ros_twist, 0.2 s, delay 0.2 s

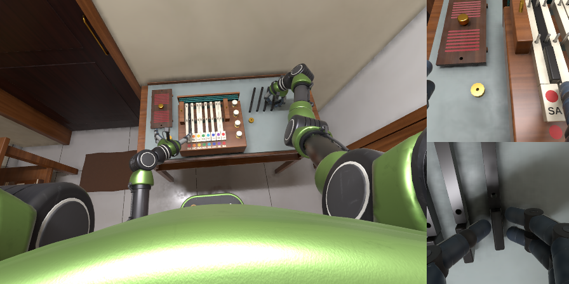R 628 -371 49, -2 -9 -100, -34 -94 9, 15, tips 0 -16 144, 12 16 146, -12 16 146. L 439 148 149, 76 0 -65, -9 -99 -11, 126, tips 0 75 146, 12 -74 146, -12 -74 146. Base. Camera 89 -5 918, 36 -3 -93, -8 -100 0

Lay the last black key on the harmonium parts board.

right_twist: {linear: {x: -0.048, y: 0.152, z: 0.135}, angular: {x: 0.01, y: 0.03, z: 0.14}}
right_gripper: {position: 0.019}
right_thumb: {thumb_x: 0.000, thumb_y: -0.005, thumb_z: 0.003}
right_index: {index_x: 0.000, index_y: 0.000, index_z: 0.000}
right_middle: {middle_x: 0.000, middle_y: 0.000, middle_z: 0.000}
left_twist: {linear: {x: 0.000, y: 0.000, z: 0.000}, angular: {x: 0.00, y: 0.00, z: 0.00}}
left_gripper: {position: 0.126}
left_thumb: {thumb_x: 0.000, thumb_y: 0.000, thumb_z: 0.000}
left_index: {index_x: 0.000, index_y: 0.000, index_z: 0.000}
left_middle: {middle_x: 0.000, middle_y: 0.000, middle_z: 0.000}
cmd_vel: {linear: {x: 0.000, y: 0.000}, angular: {z: 0.00}}
